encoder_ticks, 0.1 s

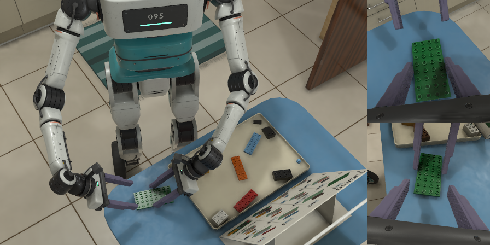R joints 46 26 -33 55 -92 86 -87, 550 -149 63, -5 73 -68, 100 7 0, 76. L joints 47 9 -53 58 -101 62 -62, 544 -66 24, 3 -69 -72, -100 -5 0, 62. Torso joints 398. Base. Camera 1241 -133 1462, -56 12 -82, 18 98 3
2567,2348,1671,2674,997,3030,1057,76,2588,2155,1442,2708,897,2753,1338,62,398,0,0,2048

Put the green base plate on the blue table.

2567,2347,1671,2673,997,3030,1057,76,2586,2152,1442,2700,899,2750,1330,78,398,0,0,2048
